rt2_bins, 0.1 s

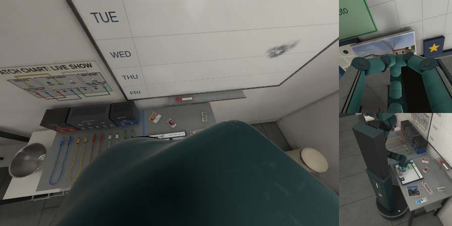R 132 -86 880, -14 7 -99, -96 -24 12, 0, tips 0 -6 150, 5 3 149, -6 3 150. Base. Head -39 63. Camera 80 -41 1686, 36 -29 -89, -63 -78 0

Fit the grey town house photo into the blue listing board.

0 128 128 128 128 128 128 255 128 130 128 126 127 128 130 126 128 128 128 128 128 128
